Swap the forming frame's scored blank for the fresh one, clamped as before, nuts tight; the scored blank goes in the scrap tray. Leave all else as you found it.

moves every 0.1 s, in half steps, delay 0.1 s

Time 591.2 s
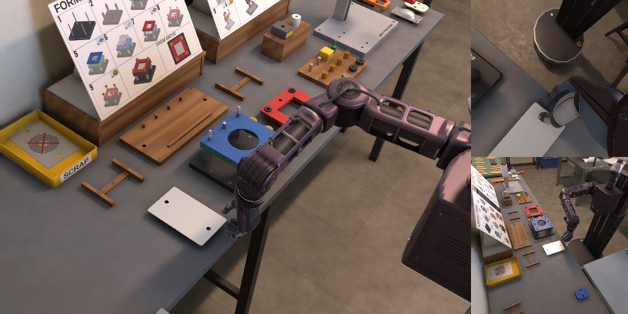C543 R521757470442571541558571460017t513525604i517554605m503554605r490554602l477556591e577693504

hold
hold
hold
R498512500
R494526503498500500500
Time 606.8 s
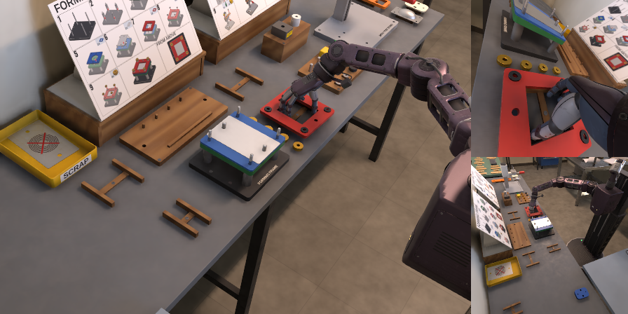C543 R571763579502600492403501478079t512492604i518574606m503593604r490581602l487526573e637701545

Rt501483493i500507500m500507499r500507499l500499496
Rt503481491m501508499r499508499
Rt505481491i500505499m502510497r497510498l500500497
Rt508481490i500505499m504514495r495511498l500500497
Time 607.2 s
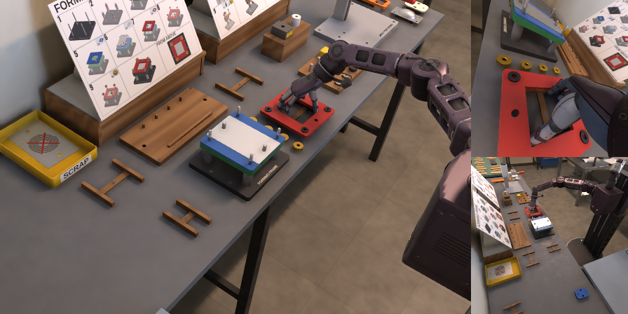C543 R570763579502600492402500478081t512491603i518581606m502595604r491582602l486525570e637702546

Rt506480490m506515494r493513497l500500497
Rt501480489i500502500m507514494r492514496l500500496
Rt501478489i500502500m508514494r490514496l500500496
hold
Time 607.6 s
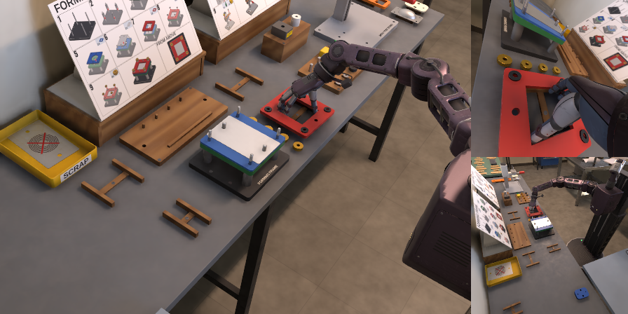C543 R571763579502600492402500478081t511493604i517584605m502597604r491585602l486525564e637702546

hold
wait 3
R497498496
hold
hold
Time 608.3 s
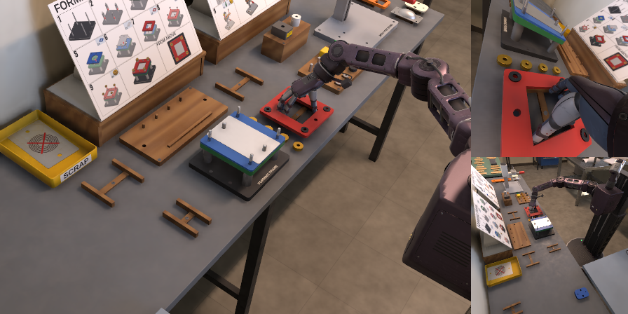C543 R570763579502600492402501478081t509493604i517585605m502597604r491586602l486525563e637701545

hold
Rt508483493i501508497m503510496r497507499l500501497
Rt513481492i502510496m504512495r496508498
Rt518480491i503511496m506514493r495510498l499501497
Rt519479489i503508497m507514493r492512496l499501497
